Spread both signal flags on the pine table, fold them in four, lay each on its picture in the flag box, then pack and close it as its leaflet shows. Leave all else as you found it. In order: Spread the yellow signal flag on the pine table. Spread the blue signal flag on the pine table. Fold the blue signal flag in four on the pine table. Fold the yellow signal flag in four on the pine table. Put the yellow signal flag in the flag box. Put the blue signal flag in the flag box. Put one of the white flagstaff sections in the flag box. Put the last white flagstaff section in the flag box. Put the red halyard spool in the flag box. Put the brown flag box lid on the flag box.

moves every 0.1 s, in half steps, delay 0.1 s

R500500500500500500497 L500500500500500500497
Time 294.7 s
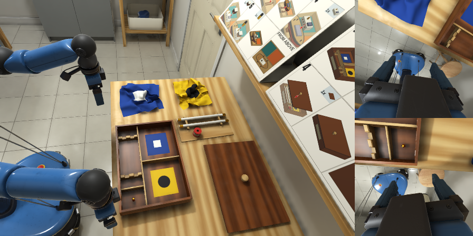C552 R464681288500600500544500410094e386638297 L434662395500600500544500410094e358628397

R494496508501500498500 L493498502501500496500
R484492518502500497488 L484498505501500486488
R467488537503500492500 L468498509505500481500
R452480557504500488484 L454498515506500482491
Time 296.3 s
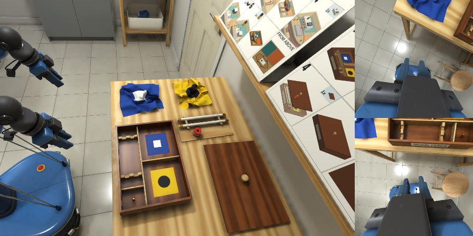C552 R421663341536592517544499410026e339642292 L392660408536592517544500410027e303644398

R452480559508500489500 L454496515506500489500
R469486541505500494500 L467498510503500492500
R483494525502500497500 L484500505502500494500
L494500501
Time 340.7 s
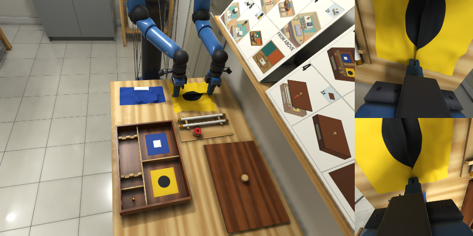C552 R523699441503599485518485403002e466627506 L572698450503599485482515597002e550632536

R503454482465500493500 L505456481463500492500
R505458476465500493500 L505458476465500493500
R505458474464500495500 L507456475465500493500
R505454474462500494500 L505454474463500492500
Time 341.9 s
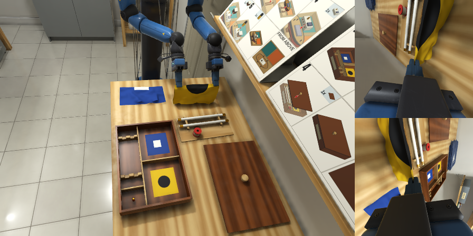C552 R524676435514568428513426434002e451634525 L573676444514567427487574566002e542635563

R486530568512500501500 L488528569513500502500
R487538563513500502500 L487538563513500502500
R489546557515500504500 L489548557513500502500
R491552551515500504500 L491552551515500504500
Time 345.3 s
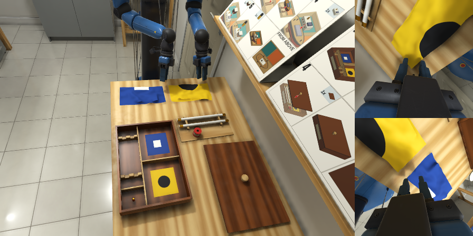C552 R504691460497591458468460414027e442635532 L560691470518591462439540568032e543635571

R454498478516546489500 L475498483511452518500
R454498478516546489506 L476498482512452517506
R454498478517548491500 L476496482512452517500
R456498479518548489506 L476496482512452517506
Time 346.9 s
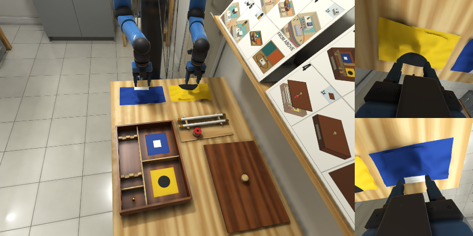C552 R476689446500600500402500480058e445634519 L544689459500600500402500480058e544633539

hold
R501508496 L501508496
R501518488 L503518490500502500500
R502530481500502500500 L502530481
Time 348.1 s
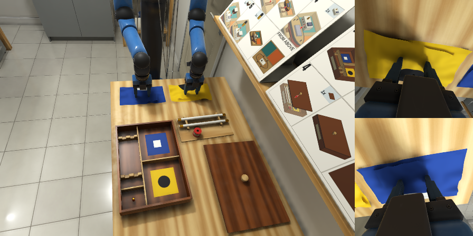C552 R476704439500600500402500481058e447632513 L545704453500600500401500483058e544631531

hold
L499508502500500500500
hold
hold
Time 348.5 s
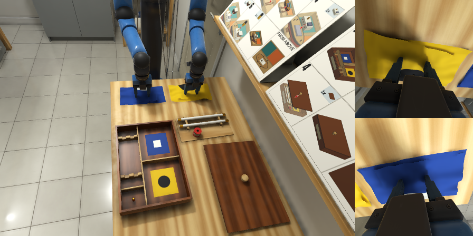C552 R476704439500600500402500481056e447632513 L545704453500600500401500483058e544631531

hold
L500508503502500501490
hold
hold
L499508502
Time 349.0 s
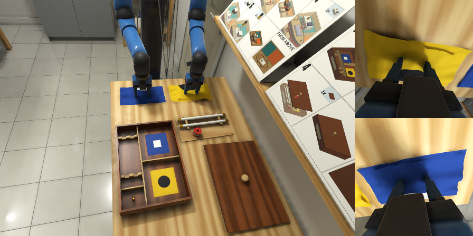C552 R476704439500600499402500481056e447632513 L545704453500600499401500483057e544631531

L499508502500500500509
hold
hold
R502508501502500501489 L502508501502500501497
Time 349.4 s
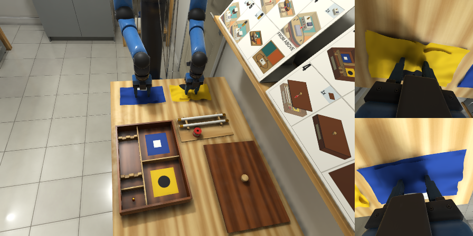C552 R476704439500600499402500481056e447632513 L545704453500600499401500483049e544631532

R502508501502500501490 L503508502502500501490
R503508502500500500490 L503508502501500498490
L504508501500500500490
R503508502 L506508502502500501490
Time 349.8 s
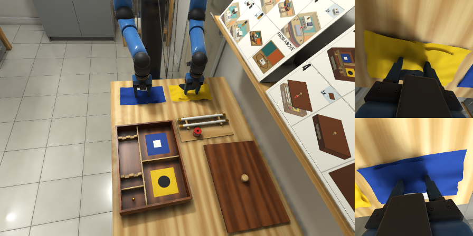C552 R477704439500600500402500481057e447632513 L545704453500600499401500483057e544631531

R503508502502500501490 L508508503503500500490
R505508504503500500490 L506508502500500500490
R505508504501500498490 L504508501500500500490
R503508502500500500500 L503508502500500500490
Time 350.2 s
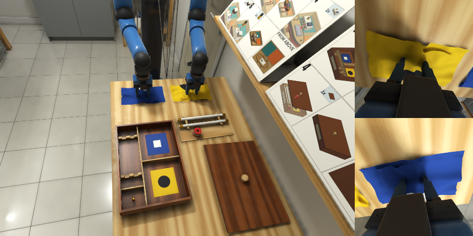C552 R477704440500600500402500481047e447632513 L546704453500600499401500483042e544631532

R503508502500500500490 L502508501500500500490
R502508501502500501490 L502508501503500500490
R499508502502500501490 L500508503503500500490
R499508502501500498490 L499508502500500500490
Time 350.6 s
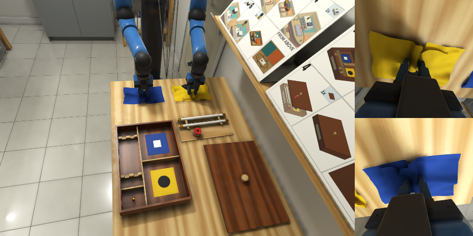C552 R478704440500600500402500481027e448632512 L547704453500600500401500483027e544631531

R499508502501500498491 L499508502500500500490
R499508502502500501491 L500508503500500500491
L502508501500500500492
R500508503500500500495 L502508501502500501495
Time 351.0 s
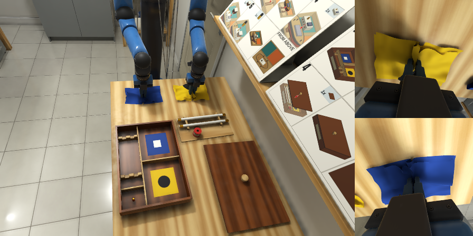C552 R478704440500600500402500481008e448632512 L546704453500600499401500483011e544631532

hold
hold
hold
hold
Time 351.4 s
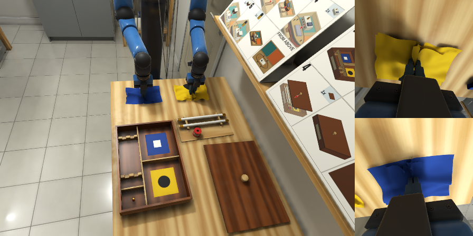C552 R478704440500600499402500481002e447632513 L546704453500600500401499483008e544631532

hold
hold
hold
hold
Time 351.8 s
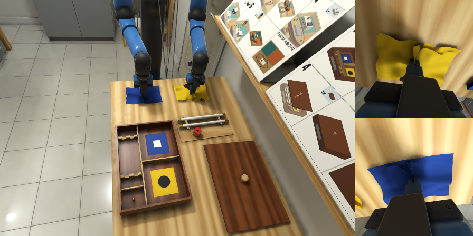C552 R478704440500600499402500481002e447632513 L547704453500600500401500483003e544631532

L499508502
hold
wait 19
R500500503504500495500 L499500502502500494500
R500490503503500490500 L502490501502500487500
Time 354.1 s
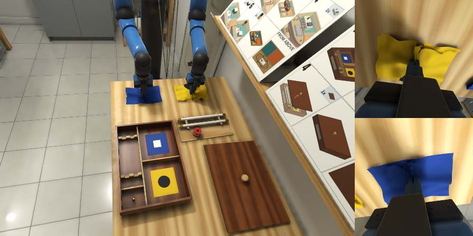C552 R478704440500600499402500481002e447632513 L547704453500600500401500483002e544631532

R502474501503500480500 L503474500503500480500
R503460502506500472500 L502458501505500474500
R506456502506500469500 L503452502506500469500
R508456503507500468500 L505454504507500465500
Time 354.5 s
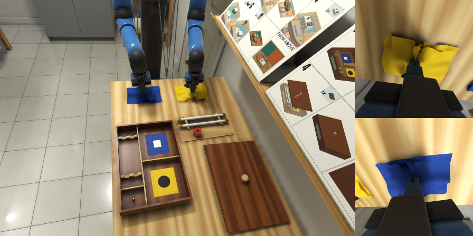C552 R478699440515599503403515481002e445633514 L547699453514599502402514483002e542631531

R510458503508500466500 L509456502507500465500
R514458501507500465500 L510458500507500465500
R516456502507500465500 L510456500508500466500
R515454504507500468500 L509454502507500468500
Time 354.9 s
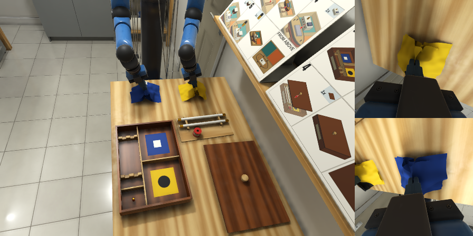C552 R481689441539592507410540483002e442633515 L549688453539592506410540484002e538630529

R510458503506500469500 L506454502506500469500
R504464501506500472500 L499462502505500471500
R487484498503500480500 L483484499503500480500
R466504495501500488500 L465504493501500488500
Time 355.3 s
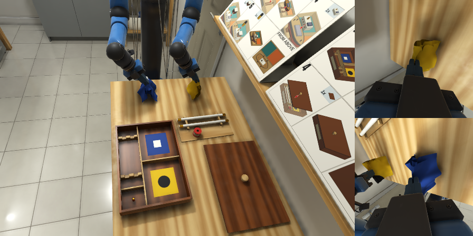C552 R483680441559580511422560485002e440633514 L550679454559580510421560486002e535628525

R452516491503500492500 L450514490502500494500
R442520486 L440520490501500496500
R440524487501500496500 L437524490501500496500
R442528491501500496500 L439528491501500496500
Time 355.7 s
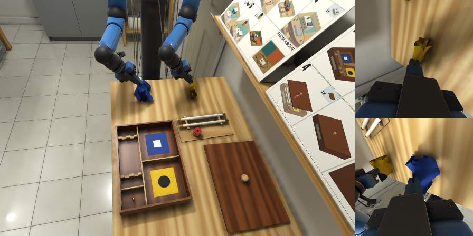C552 R475682439565575513426566486002e438633511 L541681452565576511426565487002e529625520

R448534493501500496500 L444536490498500496500
R453540489501500496500 L452544491495500496500
R459544491501500496500 L458548493488500499500
R465546493501500496500 L464548495483500499500
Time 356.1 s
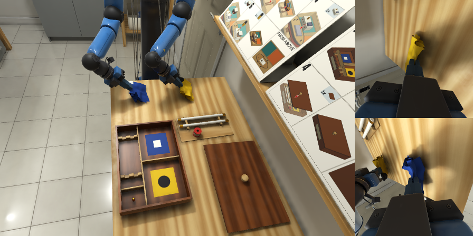C552 R461690437568572513429569487002e434631506 L527689450568572510429569486002e520617511

R474544495500500497500 L472544497480500503500
R481536495500500497500 L478538496480500503500
R488524499 L486528499486500502500
R493514500 L491514498492502501500
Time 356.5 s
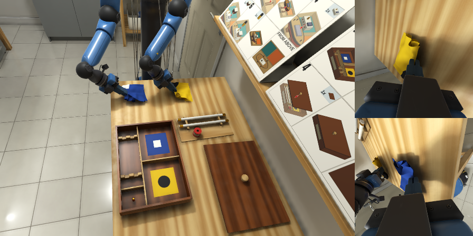C552 R455699436571569514432572487002e431628500 L521699449568573501429566476002e514613507

hold
hold
hold
L500500500
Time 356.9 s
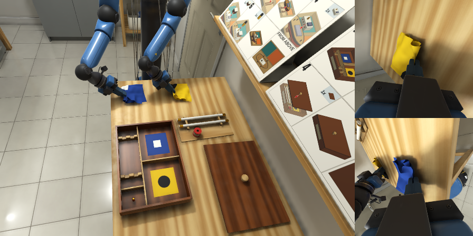C552 R454701435571570513432572487002e430628499 L520701449568574497428565475002e513613508

hold
hold
hold
hold
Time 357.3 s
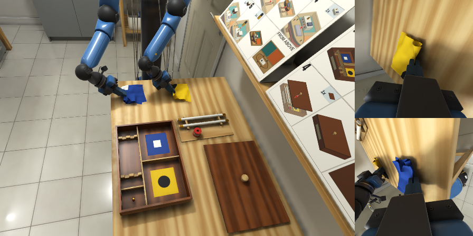C552 R454701435571570514432572487002e430628499 L520701449568574497428565475002e513612507

hold
hold
hold
hold
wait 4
